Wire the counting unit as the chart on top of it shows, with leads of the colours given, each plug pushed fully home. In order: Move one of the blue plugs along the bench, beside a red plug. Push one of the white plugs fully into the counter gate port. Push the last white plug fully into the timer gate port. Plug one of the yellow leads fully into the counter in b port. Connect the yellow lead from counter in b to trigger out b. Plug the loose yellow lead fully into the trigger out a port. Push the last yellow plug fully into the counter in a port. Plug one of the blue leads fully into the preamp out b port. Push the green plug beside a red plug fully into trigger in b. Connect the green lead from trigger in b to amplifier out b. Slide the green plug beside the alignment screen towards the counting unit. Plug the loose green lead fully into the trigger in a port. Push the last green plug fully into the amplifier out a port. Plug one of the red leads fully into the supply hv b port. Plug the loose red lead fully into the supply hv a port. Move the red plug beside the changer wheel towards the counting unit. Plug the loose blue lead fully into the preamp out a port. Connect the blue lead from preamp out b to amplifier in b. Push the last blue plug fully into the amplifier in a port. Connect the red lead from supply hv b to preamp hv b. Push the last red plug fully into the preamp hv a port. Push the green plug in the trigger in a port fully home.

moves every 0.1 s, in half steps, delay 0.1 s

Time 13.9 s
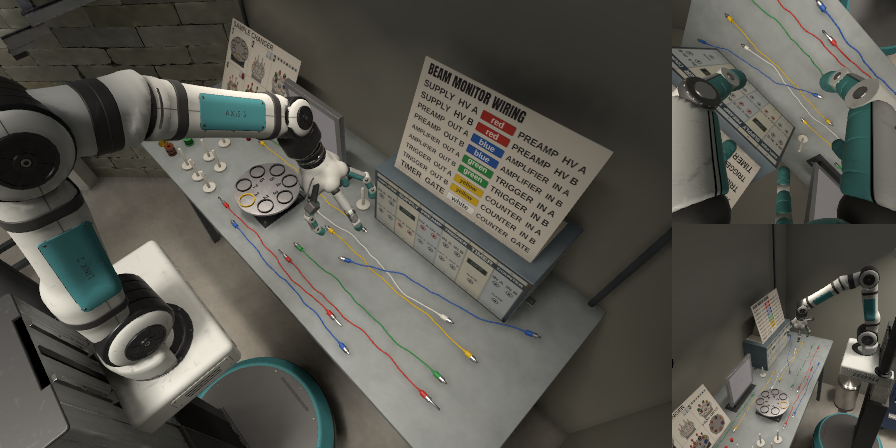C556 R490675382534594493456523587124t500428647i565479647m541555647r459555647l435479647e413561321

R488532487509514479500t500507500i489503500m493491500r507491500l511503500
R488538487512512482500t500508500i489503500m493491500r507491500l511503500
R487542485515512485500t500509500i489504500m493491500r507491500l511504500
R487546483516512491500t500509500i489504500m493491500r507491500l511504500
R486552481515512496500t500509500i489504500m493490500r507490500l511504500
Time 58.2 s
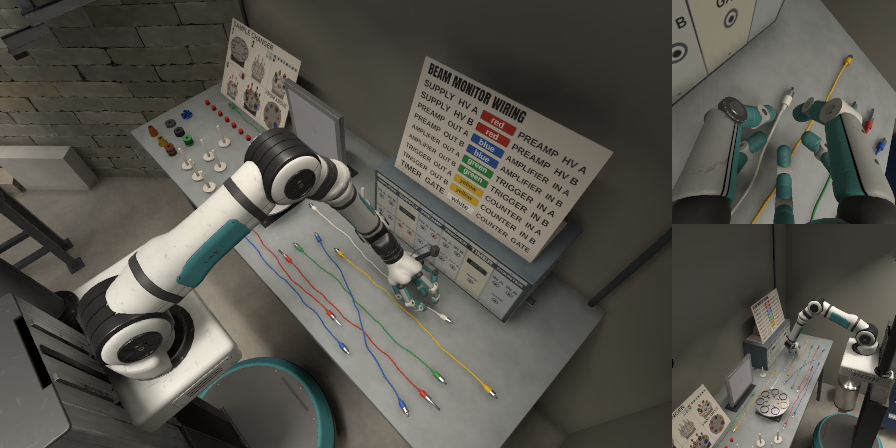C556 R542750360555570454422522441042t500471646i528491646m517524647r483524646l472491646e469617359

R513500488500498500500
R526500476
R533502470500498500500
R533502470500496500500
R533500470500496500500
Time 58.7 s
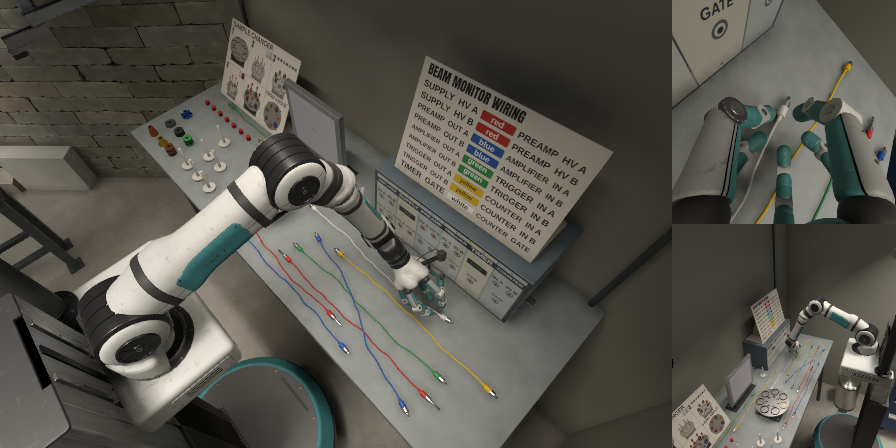C556 R547751356556570454423522440042t500471646i528491646m517524647r483524646l472491646e471618357

R534500472500496500500
R526508476
R518516482
R510518491
R503516495
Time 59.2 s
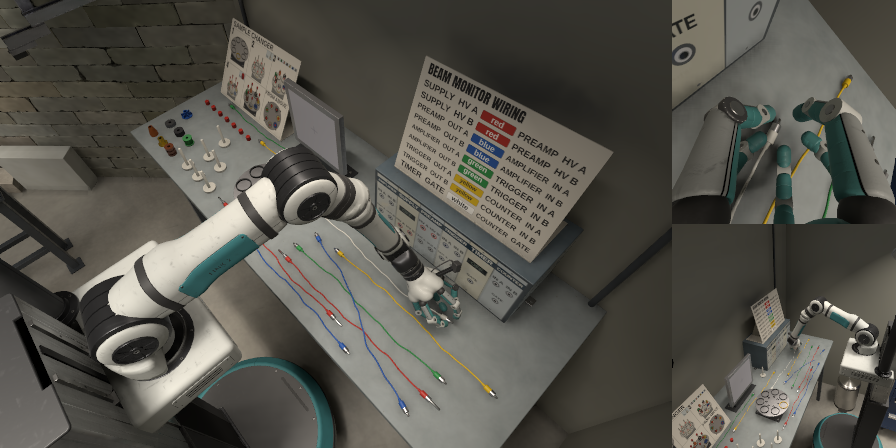C556 R555753349556570456424522438042t500471646i528491646m517524647r483524646l472491646e475621352

R499512498
R500506500t500501500m499499500
R499504498t500504500i497501500m497496500r502497500l503501500
R499504496t500508500i493502500m495494500r504494500l507502500
R499506496t500510500i490503500m494492500r506492500l510503500
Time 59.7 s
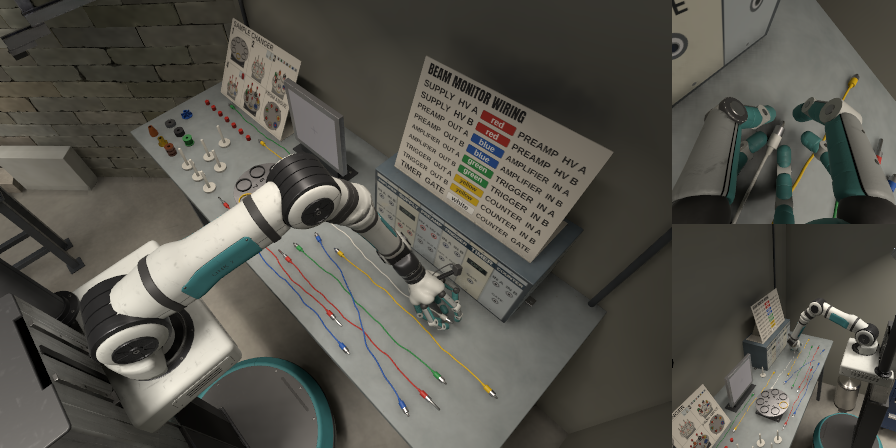C556 R555756349557570456424522438040t500472646i528491646m517523647r483523646l473491646e476624352

R499506498t500505500i489503500m497496500r506492500l510503500
Rt500505500i496502500m497495500r501499500l504502500
R498500499t500503500i496502500m497496500r497502500l504503500
Rt500503499i498501498m497496498r501496498l503503498
Rt500503498i496501497m497496497r502494498l505504497
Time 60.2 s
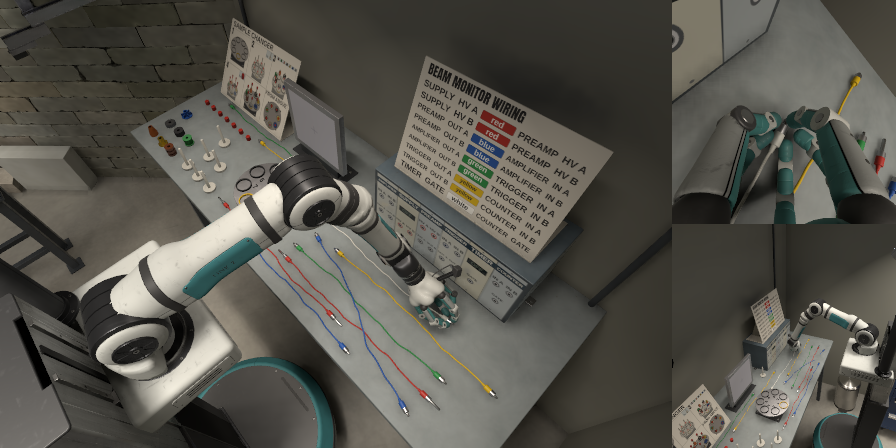C556 R555758349557570456424522438022t500483647i517495647m510514647r489518646l482492647e477625352

Rt500504498i495501497m497495497r504492498l506504497
Rm498497498l505504497
hold
R498498501
hold
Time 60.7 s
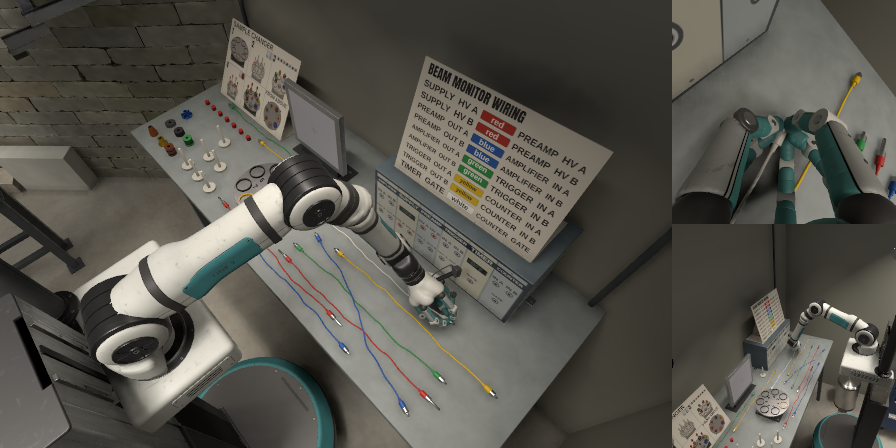C556 R555758349557570456424522438013t500487645i513496644m507510644r493516646l485492646e477625352

hold
R499498498
hold
R499494498t500502499i496502498m498497498r501491496l506506496
R499484498t500506497i492503496m495493496r504487493l511507494
R499474498t500503498i495502497m497496497r502490495l508506495
R498466499t500505497i493503496m496494496r504488493l510508493
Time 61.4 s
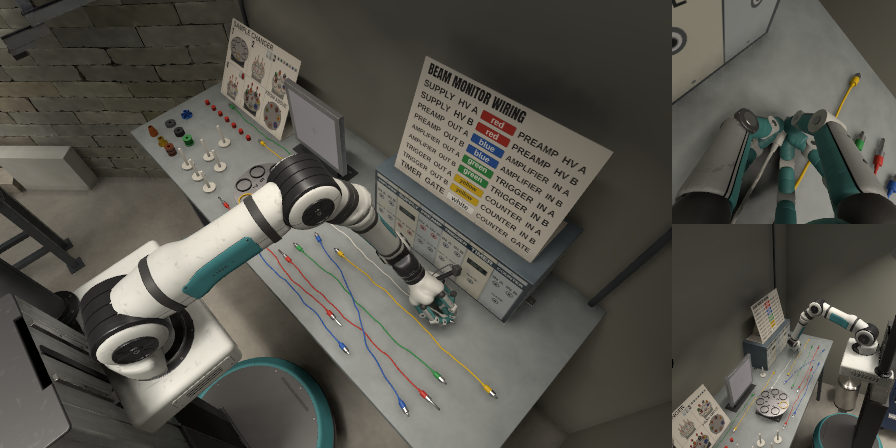C556 R555756349557570456424522438010t500488644i511496643m506509643r494515645l486492645e476624352

R498468501
R498482501i493503496m496494496r504487493l510508493
Rt500505498l510508494
R499498498
hold
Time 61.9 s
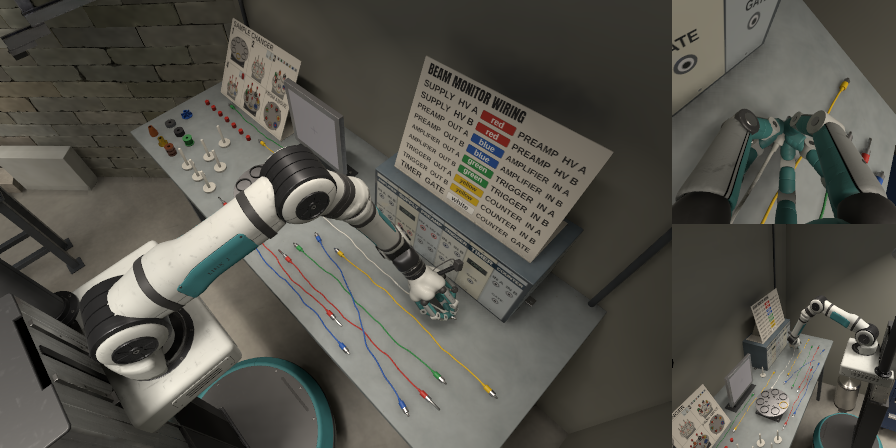C556 R555751349557570456424522438008t500489643i509496642m505507642r495515644l488492644e475619351

hold
hold
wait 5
R499494498498488499500
R501488496497478497500
R502484493497470497500
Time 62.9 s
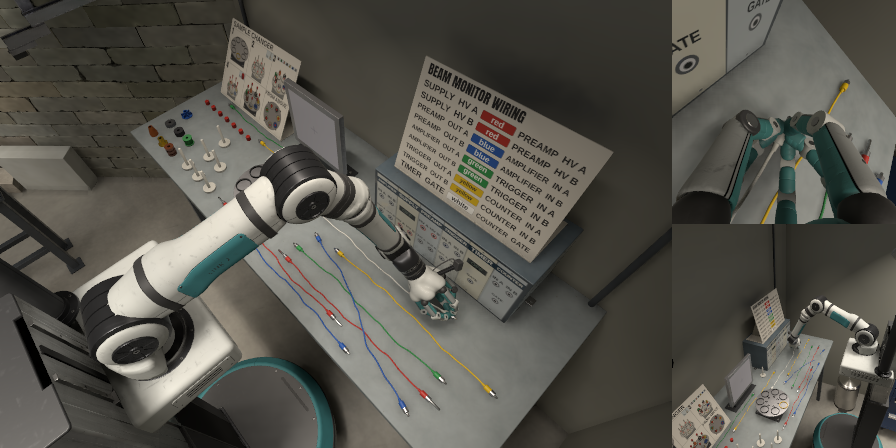C556 R555750350558569457427522435007t500489644i510497642m505507642r495515644l488492645e475618351

R504484491497466497500
R506484492499464496500
R510484493501464496500
R512486492501466498500
R514486490504466499500
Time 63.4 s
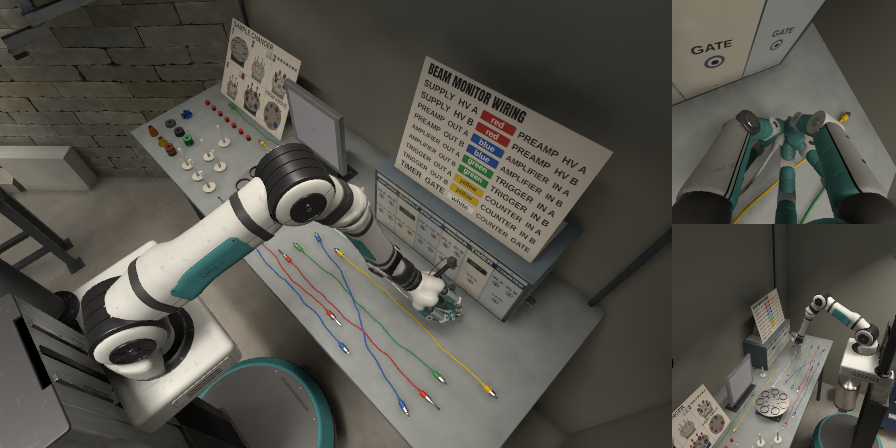C556 R557746349571566476451523416007t500489644i510497642m505507642r495515644l488492645e475612345

R516486489504468501500t500501499i497501498m499498499r501490496l506507496
R520488490504468501500t500499500i500500501m501501501r499493498l503505498
R523488491504468499500t500501500i499501500m500499500r500492498l504506498
R523490491504470499500t500502499i497502499m499498499r501491497l506506497
R521492492502470501500t500504498i495502497m498496498r502489495l507507495
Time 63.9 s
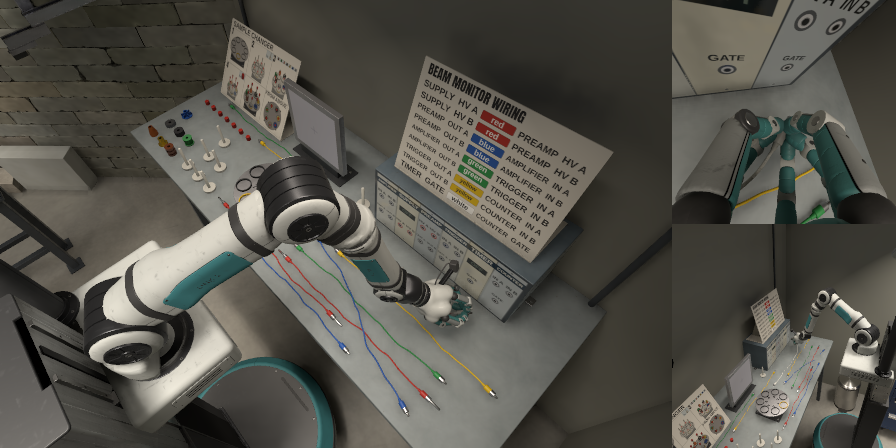C556 R563743347575566503481525405010t500488644i511496644m506508643r495516646l487492645e478608332

R523492493501470502500t500504497i494502496m497495497r503488494l509507494
R523492493498468501500t500505498i493503496m496494497r503487494l510508494
R522496496498468501500t500506497i492503495m496494496r504486493l511508493
R520498496496468501500i492503495m496494495
R520498498492468502500i491503495m496493495r504486492
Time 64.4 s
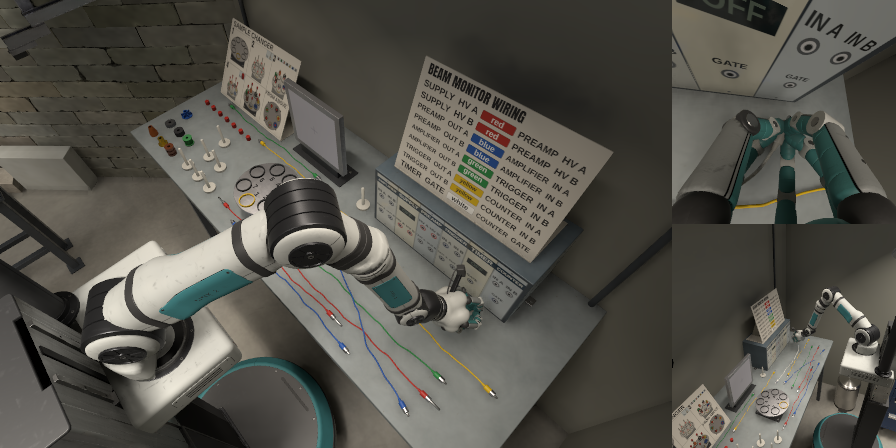C556 R569742346571567521506525403007t500489644i510496643m505507643r495515645l488492645e480608324

R521498500490468501500t500506497l511508493
R519498501487468499500m496494496
R517500501485466500500
R514500504485468500500
R510500505487474499500i492503495
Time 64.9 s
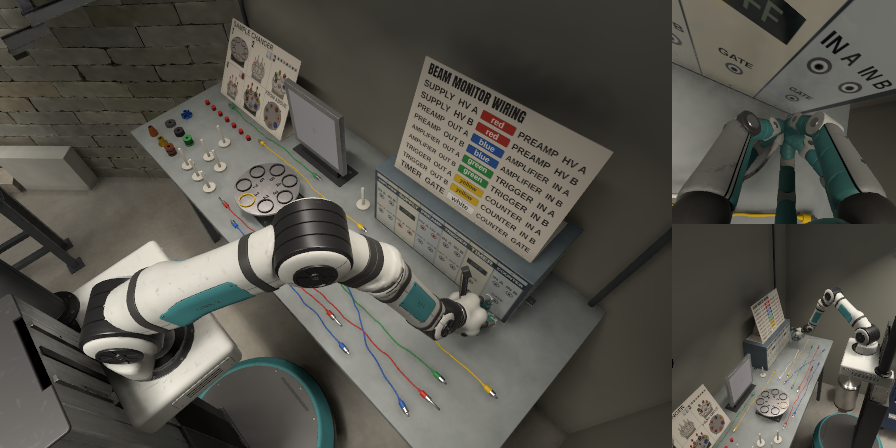C556 R575743347562571534535515407006t500490644i509496643m504507642r495515645l488492645e483611319

R507500504489482499500
R502498501494490500500
hold
hold
hold
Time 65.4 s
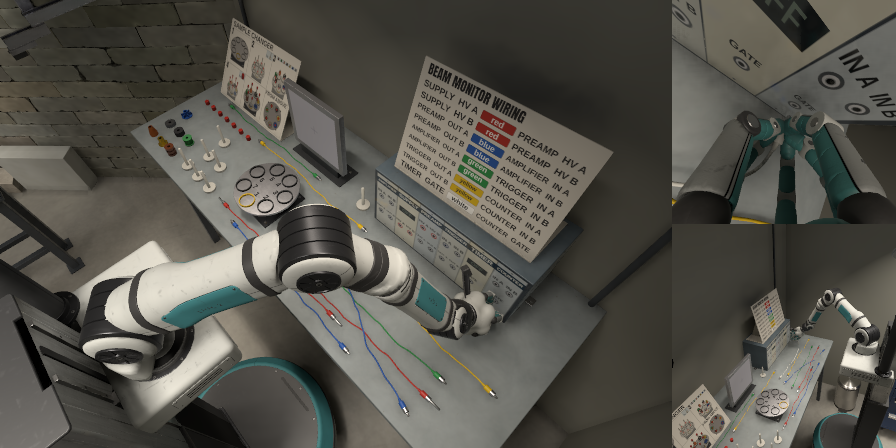C556 R577743347556574537548507412006t500490644i509496643m504507642r495515645l488492645e483613318

hold
hold
R497498503
hold
R496498501
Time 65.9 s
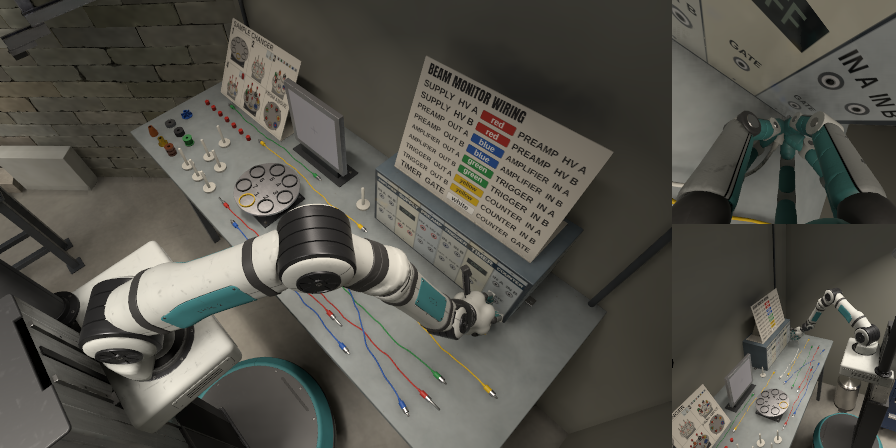C556 R576743348557574537548508412006t500490644i509496643m504507642r495515645l488492645e483613318

hold
hold
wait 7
R508498506501498498500
R515498510505498495500
R513500509
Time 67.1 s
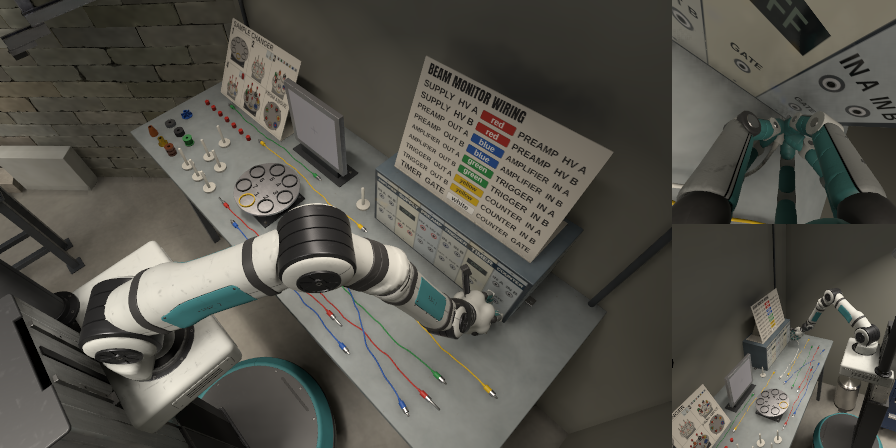C556 R577743348557573538548508413006t500490644i509496643m504507642r495515645l488492645e484613318

R507498504
R504496505
R502496506r504486493l512509493
R504496505
R505494505
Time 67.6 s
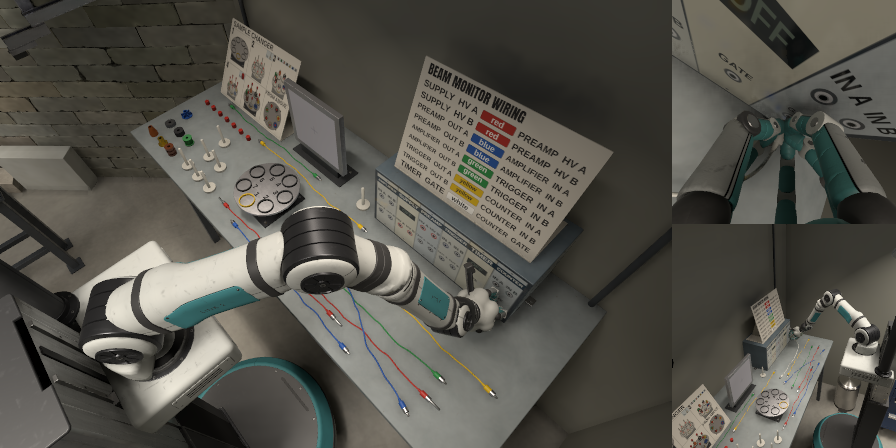C556 R580743350558572539549508413006t500490644i509496643m504507642r495515645l488492645e484615319

Ri491503495m496493496
Rr505485492
hold
hold
hold
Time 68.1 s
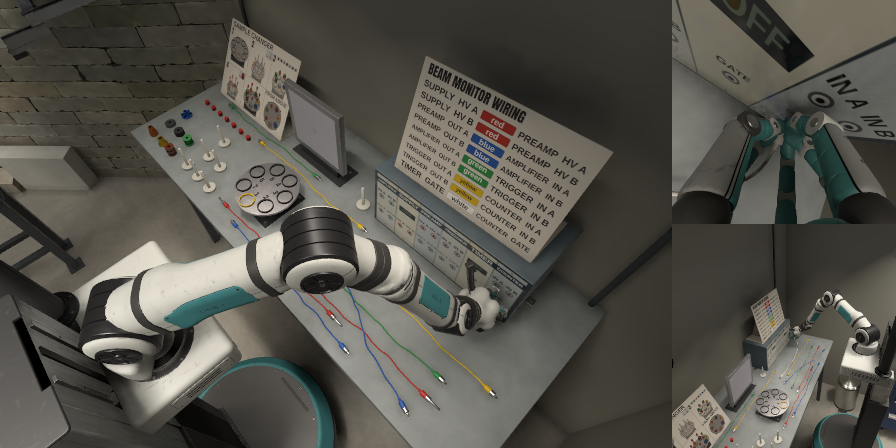C556 R580743351558572539549508413006t500490644i509496643m504507643r495515646l488492646e484615319

hold
hold
hold
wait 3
R498500501509496489500t500505497i492503495m497494496r505487493l511507493
R495502497519494478500t500498499i500501498m502501499r500494496l503505496
